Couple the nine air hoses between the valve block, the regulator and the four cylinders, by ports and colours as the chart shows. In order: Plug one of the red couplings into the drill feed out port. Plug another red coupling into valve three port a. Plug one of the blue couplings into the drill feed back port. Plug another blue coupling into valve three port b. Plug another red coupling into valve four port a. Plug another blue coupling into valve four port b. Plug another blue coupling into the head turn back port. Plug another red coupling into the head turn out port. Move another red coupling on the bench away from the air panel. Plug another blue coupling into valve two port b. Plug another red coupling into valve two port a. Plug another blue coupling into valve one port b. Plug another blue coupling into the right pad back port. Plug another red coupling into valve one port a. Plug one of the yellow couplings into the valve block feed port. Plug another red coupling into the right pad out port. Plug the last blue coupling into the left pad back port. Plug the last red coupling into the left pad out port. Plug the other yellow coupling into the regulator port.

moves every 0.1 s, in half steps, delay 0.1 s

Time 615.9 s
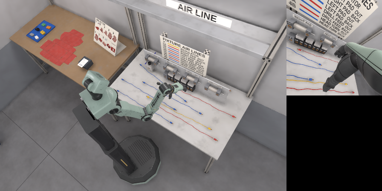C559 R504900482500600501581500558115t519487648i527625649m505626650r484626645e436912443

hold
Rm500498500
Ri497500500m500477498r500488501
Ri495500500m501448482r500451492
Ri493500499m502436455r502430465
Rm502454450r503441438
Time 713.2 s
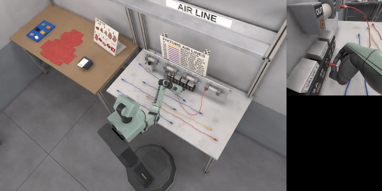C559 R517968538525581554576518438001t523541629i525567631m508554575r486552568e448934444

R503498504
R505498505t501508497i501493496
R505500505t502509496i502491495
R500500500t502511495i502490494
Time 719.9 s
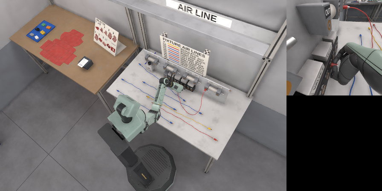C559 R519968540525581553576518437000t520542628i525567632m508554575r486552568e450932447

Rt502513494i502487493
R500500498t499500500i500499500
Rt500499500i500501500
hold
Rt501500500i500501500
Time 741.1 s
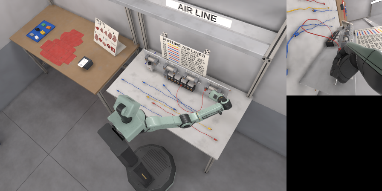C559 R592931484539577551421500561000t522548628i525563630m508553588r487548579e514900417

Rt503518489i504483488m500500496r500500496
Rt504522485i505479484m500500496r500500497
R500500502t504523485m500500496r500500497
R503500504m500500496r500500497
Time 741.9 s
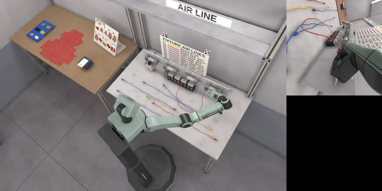C559 R592932485539577551421500561000t522550628i526561630m508553578r487549570e515899418

R503498504r499502499
R503498506t504520488
Ri504481487
R503500504
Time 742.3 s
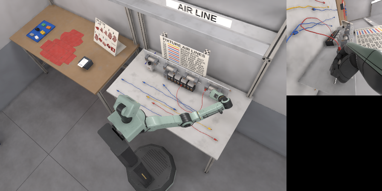C559 R593931486539577551421500561000t521550628i525561630m508554577r486551568e515898418

R503500504t504519488i504482487
R503500504t504518489i504483488
R503500506m500500501
R503498506t504519488i504482487
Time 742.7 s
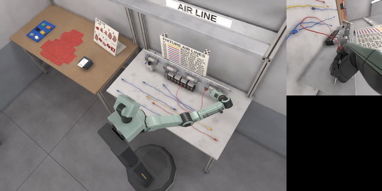C559 R594932487539577551421500561000t521550628i525561630m508554577r486551568e516896419

R503498504
R503498506
R505500507
R505500507t504520487i504481486m500500499
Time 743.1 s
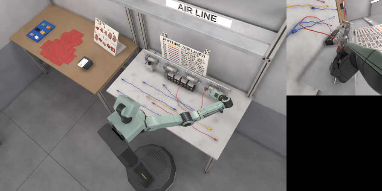C559 R594931487539577551421499561000t522550628i526561630m508554577r486551568e517895419

R508500509t504522486i504480485
R508500511r500500499
R508500513i504480485
R511500514m500500499
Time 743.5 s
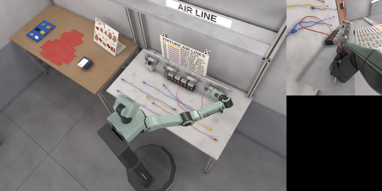C559 R594931487539577551421499561000t522550627i526561630m508554576r486551568e517895419

hold
hold
R505500505t504521487i504480486
R498502498t502513491i502488491m500500503r500499502
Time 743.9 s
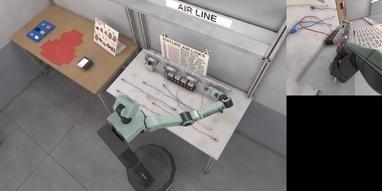C559 R594931487539577551421499562000t523550627i526561629m508554576r486551568e516895419

R490502488t500498499i499504498m500499507r501497507
R481500475t500487502i498516501m500499512r500498508
R473498462t500485503i497516502m500499510r500499507
R468500457t500488502r500500506
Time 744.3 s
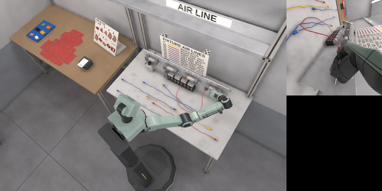C559 R591931484539577551421500561000t522543628i524571630m508552585r486549575e513902416

R472504456i499504500m500500503
R481506461
R490506477
hold
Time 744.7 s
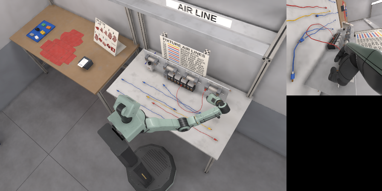C559 R586932475539577551421500561011t522535629i523578630m508552590r487549580e509909412

hold
hold
R503504495498504500500
R508508486498510502500
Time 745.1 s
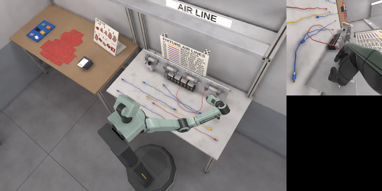C559 R586932474539577550421500561011t522535629i523578630m508552590r487549580e509909412

R513514482499516504500
R517520479497522505500
R521528478495528505500
R521534480493530507500
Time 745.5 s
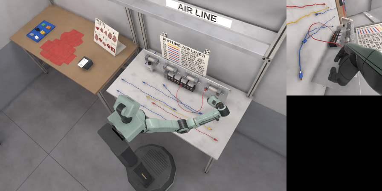C559 R589936470543579543431499572011t522535629i523578630m508552590r487549580e507912410

R521536482493532507500
R522536484495532505500
R516542487495530505500
R513544492495528507500
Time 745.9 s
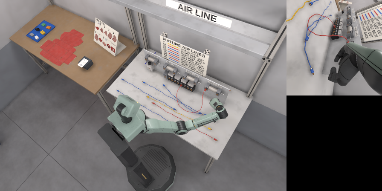C559 R594945465547584528450499587011t522535629i523578630m508552590r487549580e504916409

R516550497495524509500
R518554501495520509500
R521554506497516509500
R520554511497514509500
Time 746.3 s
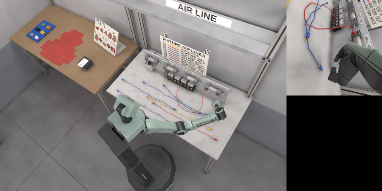C559 R598957464544588517466499594011t522535629i523578630m508552590r487549580e504915410

R518548513499514508500
R515540514499512506500
R510530510498508502500
R508518509500504500500
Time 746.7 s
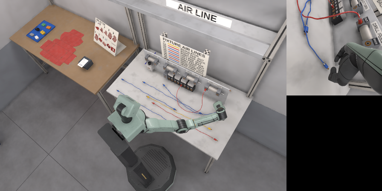C559 R602967466540591512475498597011t522535629i523578630m508552590r487549580e507912412

R503510506500502500500
hold
hold
hold
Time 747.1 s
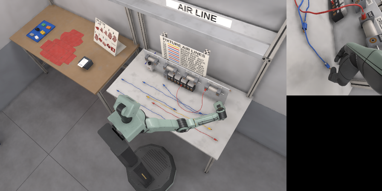C559 R602969467540591511477498597011t522535629i523578630m508552590r487549580e507911413

R500502500
R500508500
R500514500
R500518500
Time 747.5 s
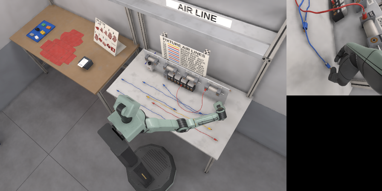C559 R602971467540591511477498597011t522535629i523578630m508552590r487549580e507911413

R500520500
R500522500
R498524500
R500522500
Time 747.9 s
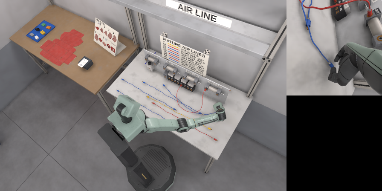C559 R602976467540591511477498597011t522535629i523578630m508552590r487549580e508910413

R500514502
R500508502
R500504500
hold
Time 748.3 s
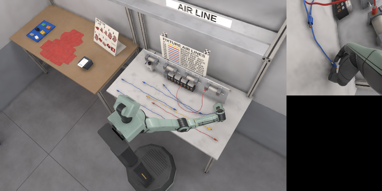C559 R603978467540591511477498597011t522535629i523578630m508552590r487549580e508910413

hold
hold
R500502500
R500504500
R500504500
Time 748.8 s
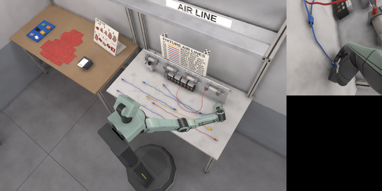C559 R603979467540591511477498597011t522535629i523578630m508552590r487549580e508910413

hold
R500502500
R500504500
hold
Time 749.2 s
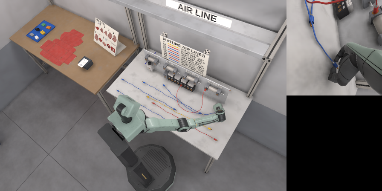C559 R603979467540591511477498597011t522535629i523578630m508552590r487549580e509909413

R500504500
hold
Ri500500501
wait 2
Rt500503500i500497501
Rt500505500i500495500
hold
Ri500495500
